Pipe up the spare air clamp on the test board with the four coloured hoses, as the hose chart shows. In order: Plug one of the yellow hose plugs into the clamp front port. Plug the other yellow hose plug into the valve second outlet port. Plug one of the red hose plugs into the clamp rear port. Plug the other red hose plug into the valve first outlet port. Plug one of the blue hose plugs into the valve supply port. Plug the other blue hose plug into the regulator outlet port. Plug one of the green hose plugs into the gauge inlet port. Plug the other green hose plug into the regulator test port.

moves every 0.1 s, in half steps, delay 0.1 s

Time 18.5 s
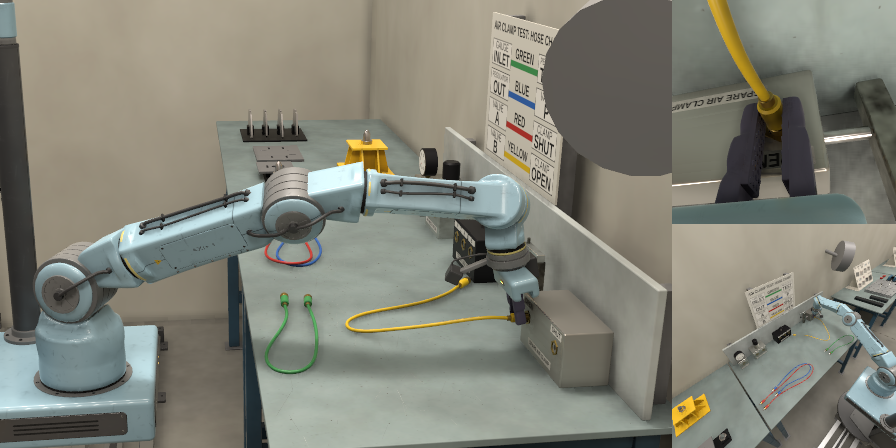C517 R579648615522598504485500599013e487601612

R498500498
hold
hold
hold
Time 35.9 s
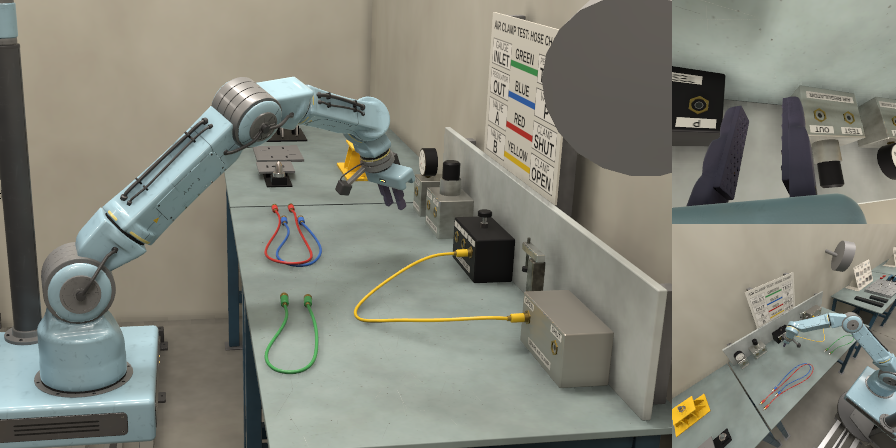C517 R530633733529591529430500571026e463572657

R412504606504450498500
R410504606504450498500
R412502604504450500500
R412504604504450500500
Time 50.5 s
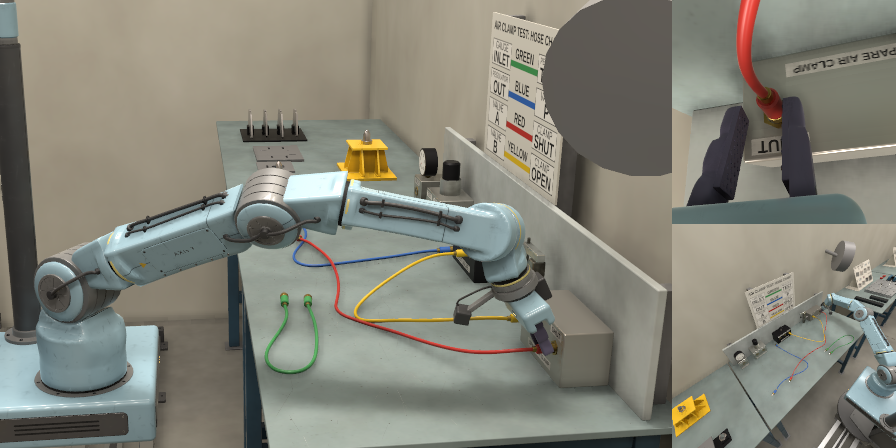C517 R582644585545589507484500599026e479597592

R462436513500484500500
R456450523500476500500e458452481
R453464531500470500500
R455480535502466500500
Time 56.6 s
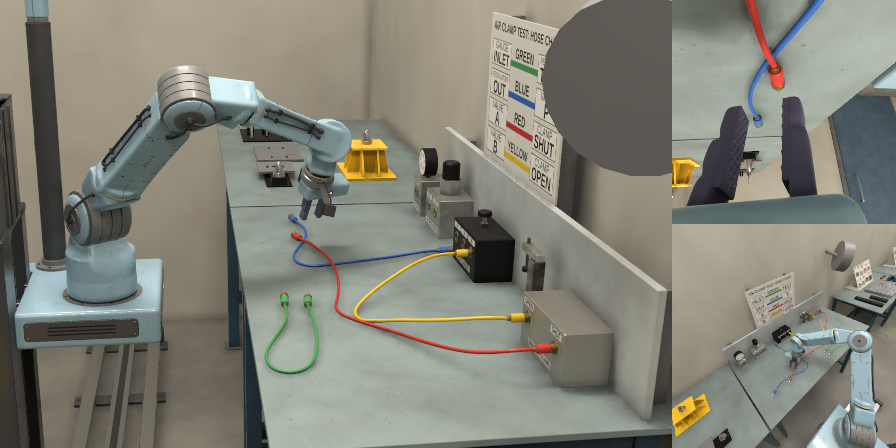C517 R487643739476591535417500445026e435571678

hold
R500500500
hold
R494506512500502500500
R483518530500506498500
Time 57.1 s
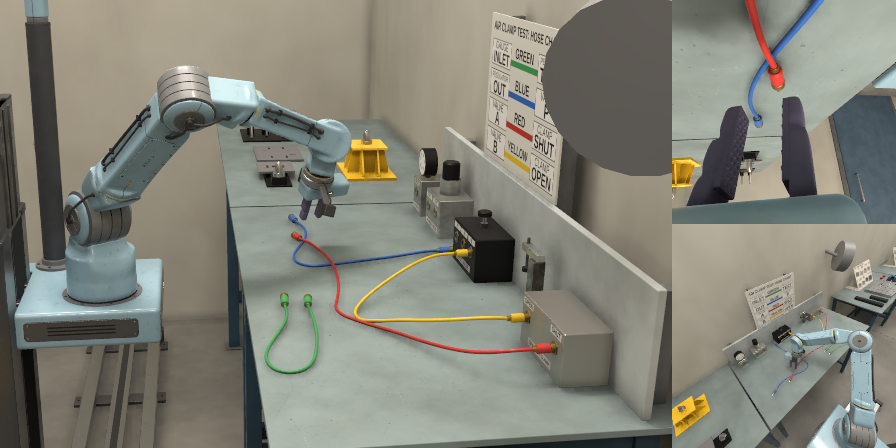C517 R487644739476591535416500445026e435571678

R475526546498510498500
R471530553498512498500
R471534553498512498500
R475536544498510498500
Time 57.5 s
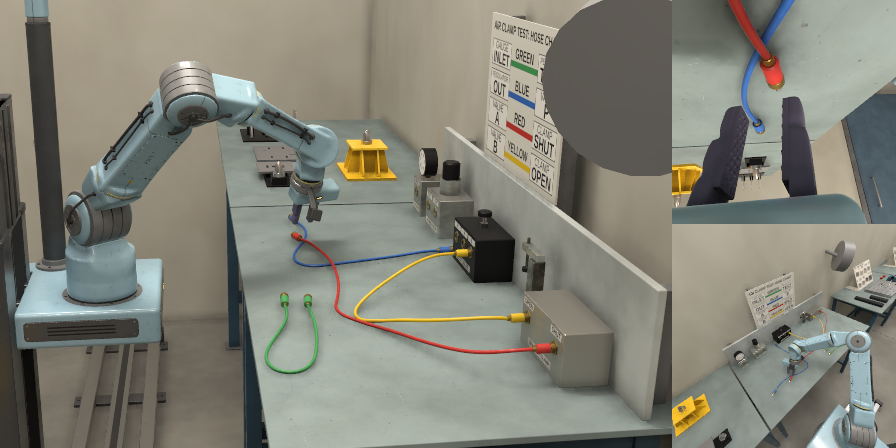C517 R481650749480591536413500452026e435569681

R483538534498506498495
R490534518
R498528502
R504522490
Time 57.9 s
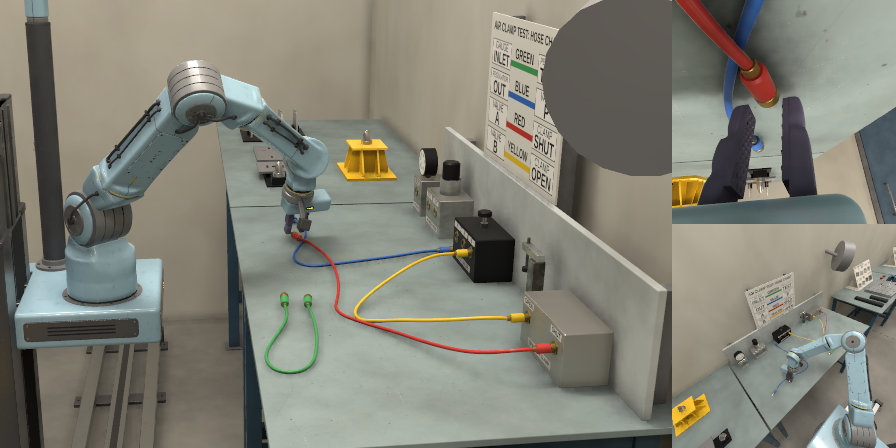C517 R478658755482592535411500455021e439570685

R508514482500500500500
R512506476
R510504480
R506502488
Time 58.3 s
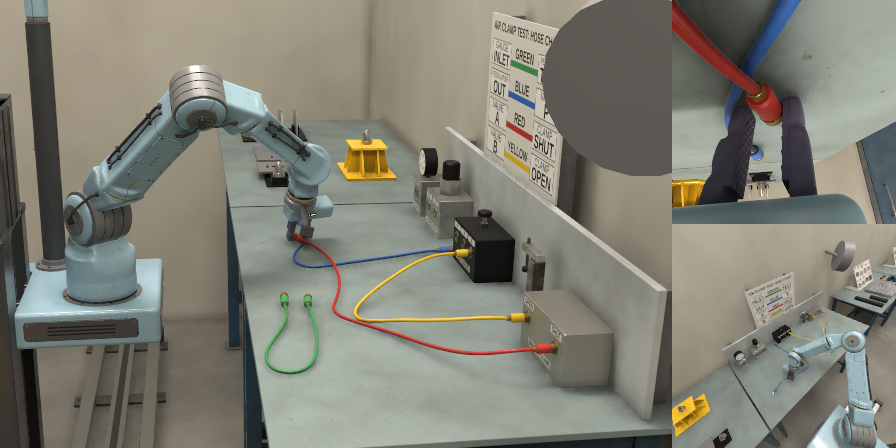C517 R480660751482592536411501455021e439571683

hold
hold
hold
hold
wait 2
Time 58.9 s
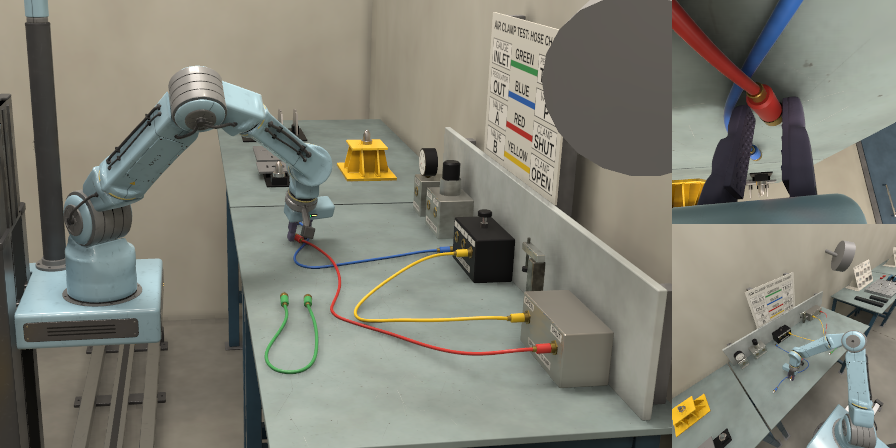C517 R480660751482592536411501455021e439572682

hold
hold
R508502486
R514502476498502502478
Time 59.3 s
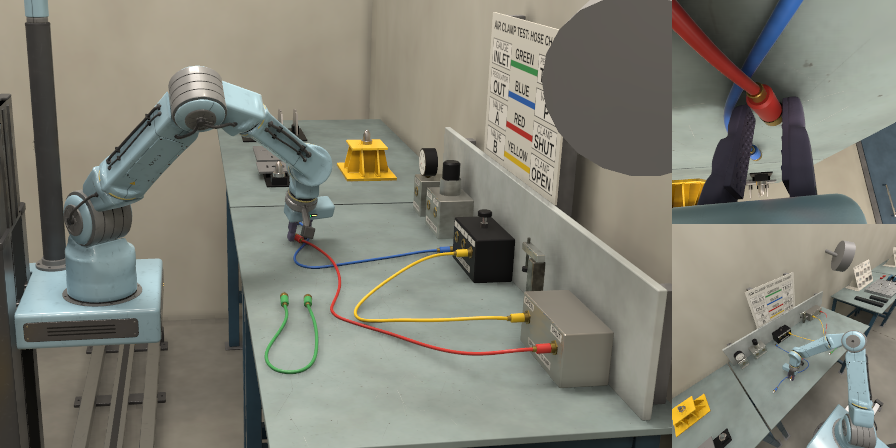C517 R480660750482592536411501455021e439572682

R512502480
R506504494500500500500
R504502498
hold
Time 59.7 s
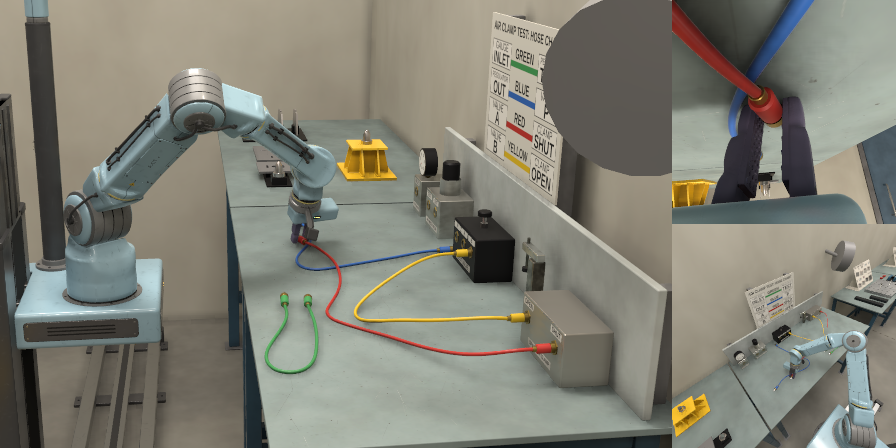C517 R482660747482592536411501455015e439572681

hold
R500502500
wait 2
R506470496500502500500
R514438492500506500500
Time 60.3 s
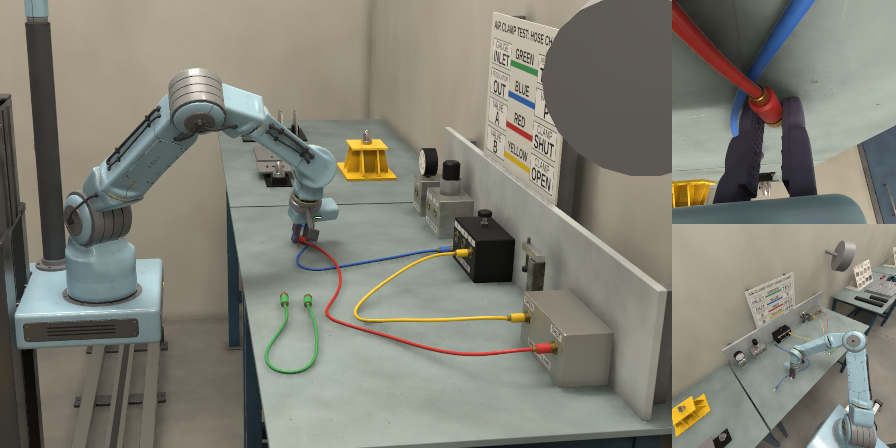C517 R483657747482592536410500456014e438572681

R522418490500512500500
R534412489500516502500
R548412487500524502500
R562420487500532500500
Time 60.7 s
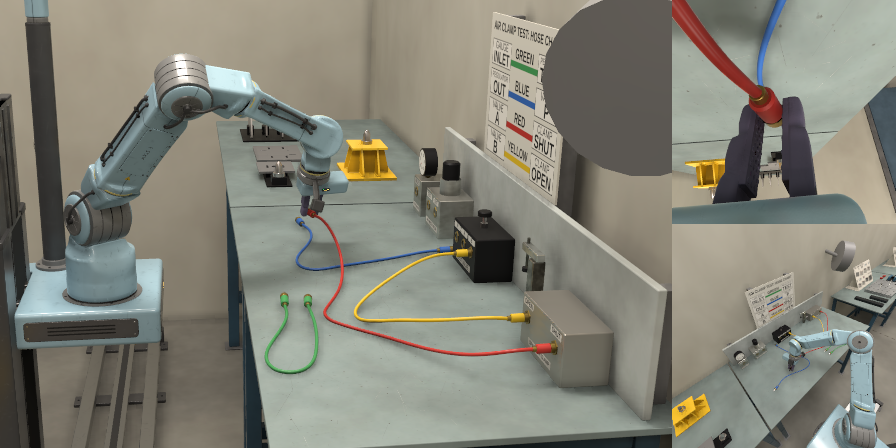C517 R489641745486592537406500465014e433566683

R576432489500542500500e504494518
R584440489500548500500
R590452486502550500500
R588462486502552498500
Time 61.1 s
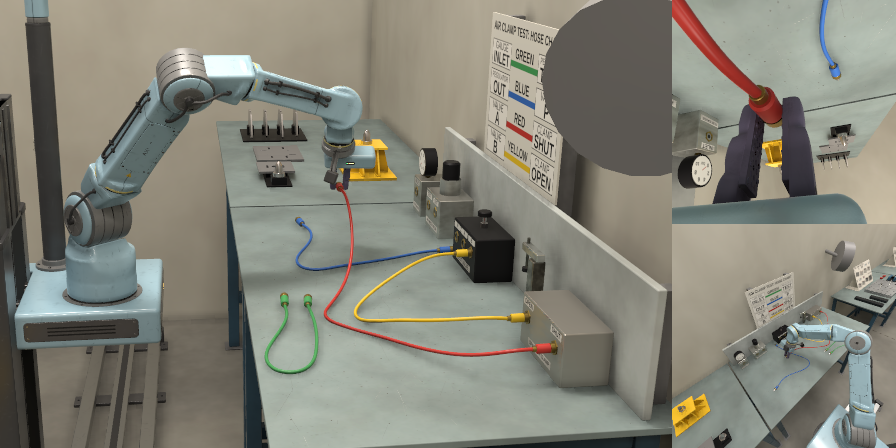C517 R508625742500591541400499501014e434564689

R586472483500552498500
R582478477500552498500
R577488469500552498500
R569496463500552498500
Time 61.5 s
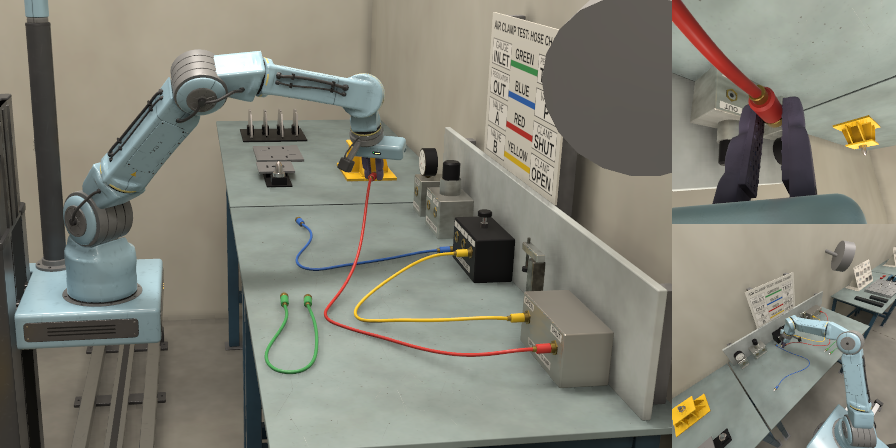C517 R526620737516591538408500539014e440566694

R565504457500554498500
R561512451500552500500
R555520443500552500500
R551528437498552498500
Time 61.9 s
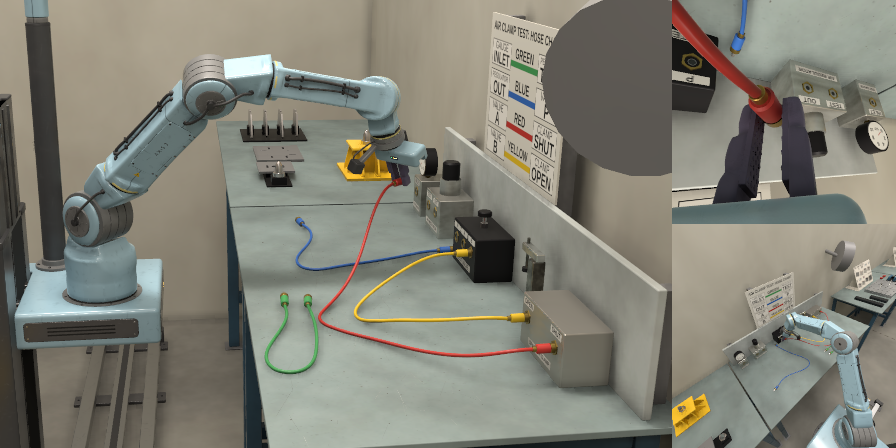C517 R539622726530591530431499572014e444569696

R547530435498552498500
R545530437500552498500
R545532437500552498500
R541530437498548498500
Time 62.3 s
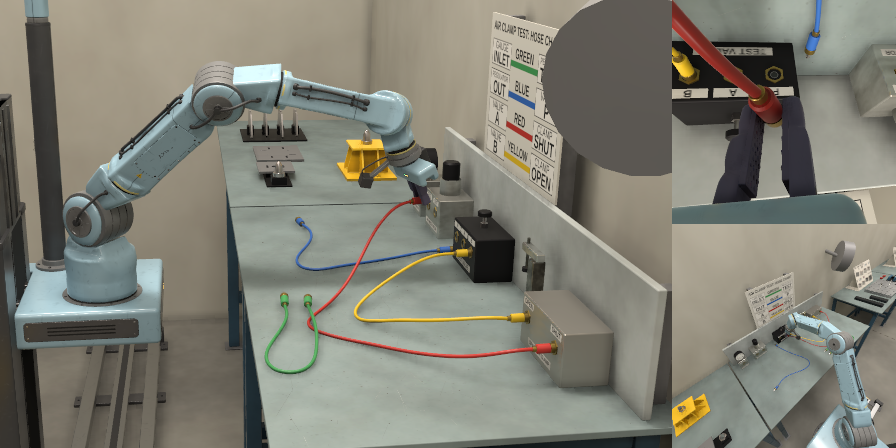C517 R549627714539590518460499592014e447571697

R531522451498536500500
R521516466500526500500
R512510484500514500500
hold
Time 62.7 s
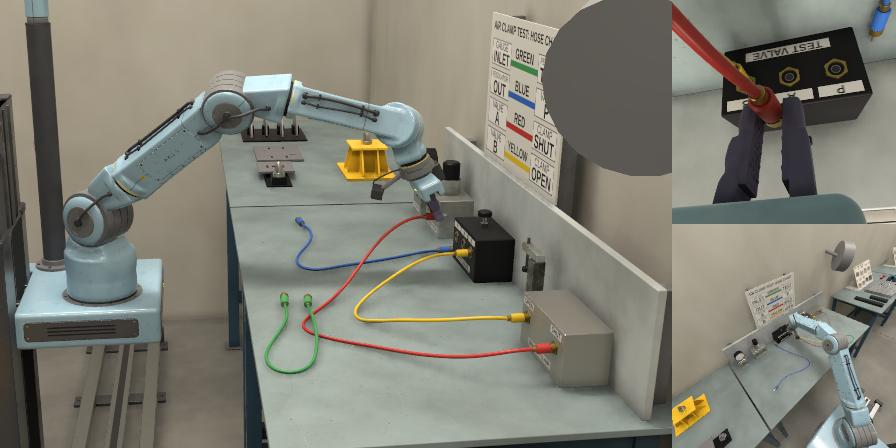C517 R555632705542590507484500599014e452576699

hold
R500500500
R500502502
R494514512500490500500e498502488
R488526522500480500500
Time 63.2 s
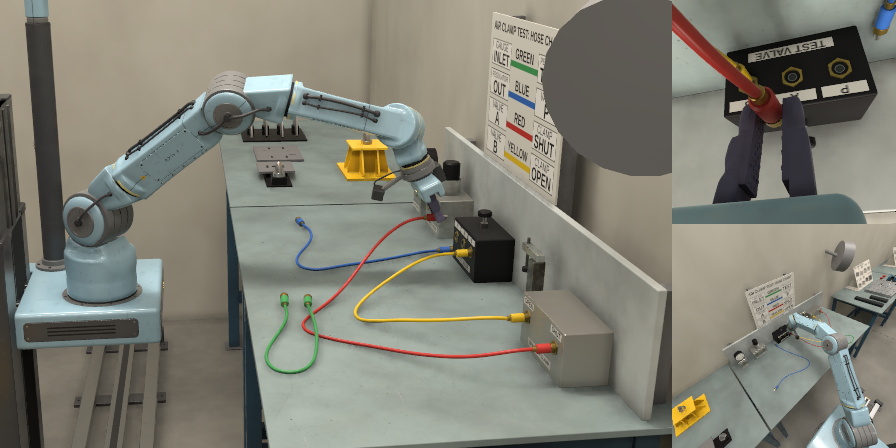C517 R555633705542590507483500599014e452576700

R486534528500472500500
R485540534500468502500
R485540534500468502500
R485540534500468500500
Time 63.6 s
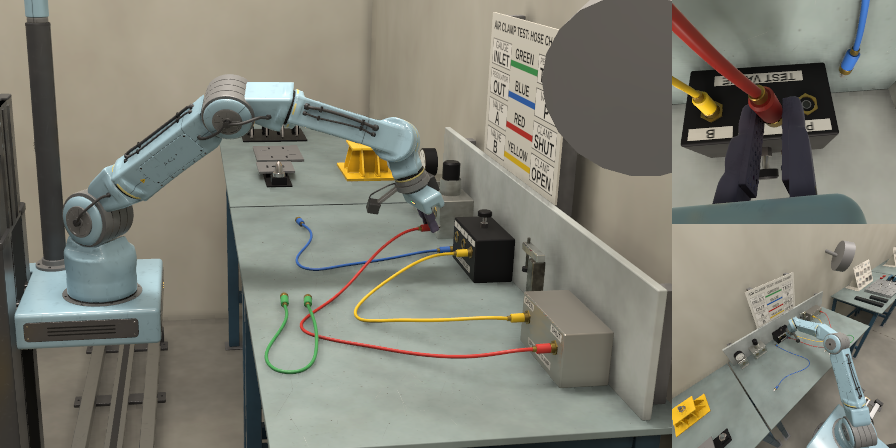C517 R552640712539591516462500593014e452577696

R485540536500466500500
R485542534500468502500
R488550526500476502500
R492556516500484500500
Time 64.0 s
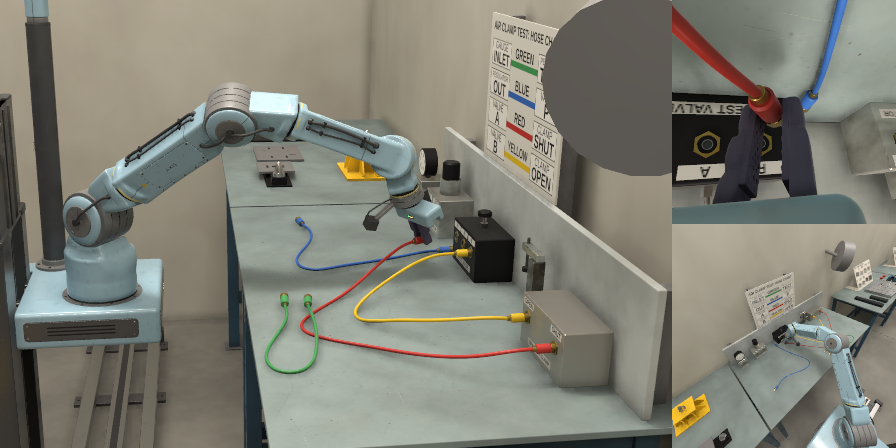C517 R548650719534591524441500581014e454581693

R496550508
R498534502
R498518500
hold
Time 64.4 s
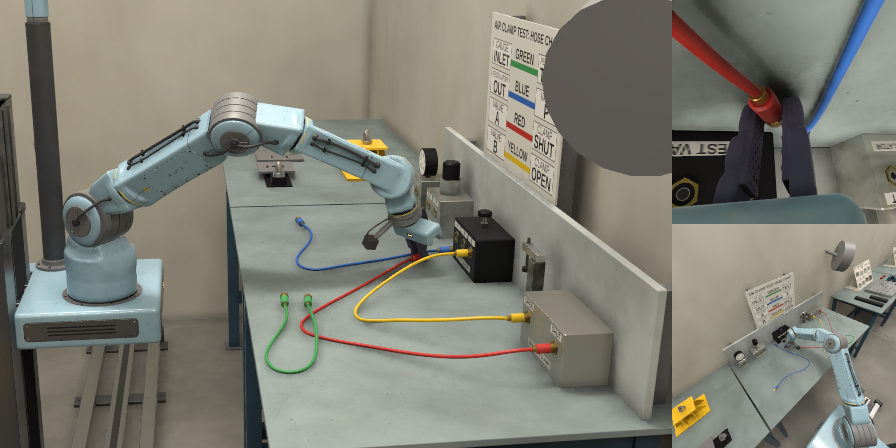C517 R548659721532591526437500578014e456585691

hold
hold
R498500504500500500510
R496500506
R492500500
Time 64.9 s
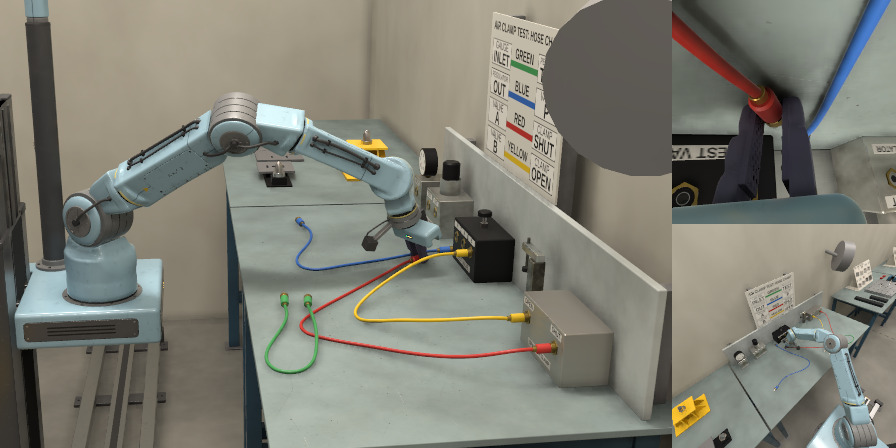C517 R547660721532591526437500578016e456585691

R488500492
R486500490
R488500490
R492502494
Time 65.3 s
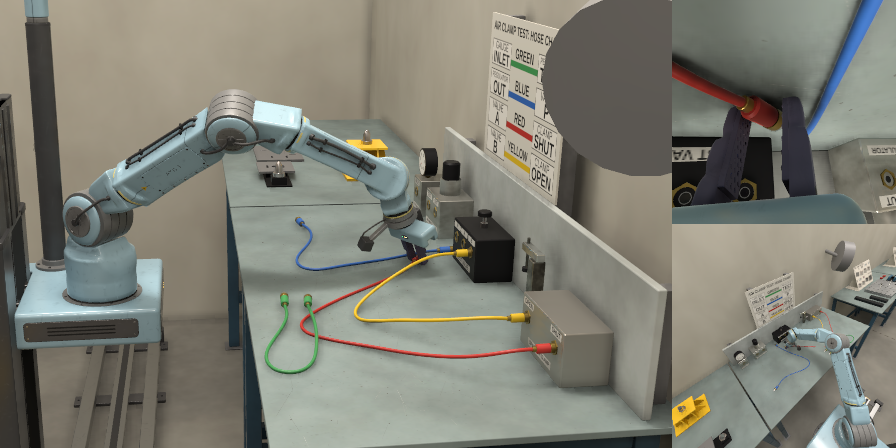C517 R545659720532591526437500578024e454583690

hold
R500500500
hold
hold
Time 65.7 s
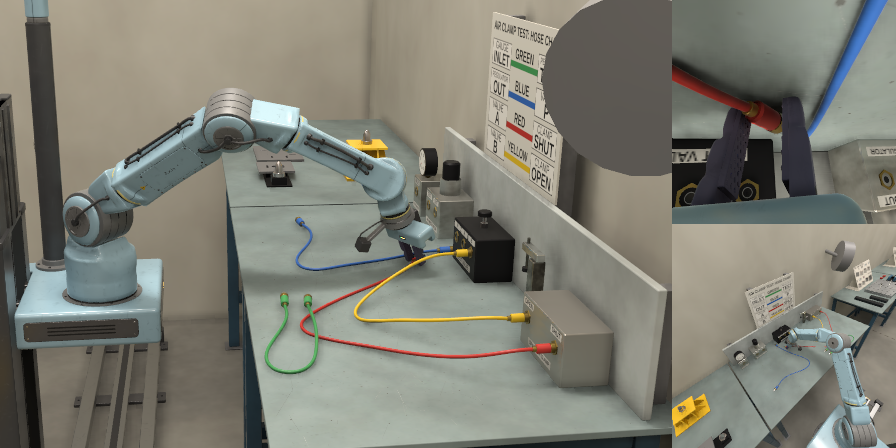C517 R544660719532591526437500578024e454583689

hold
hold
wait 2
R504500496500500500475
R506500492
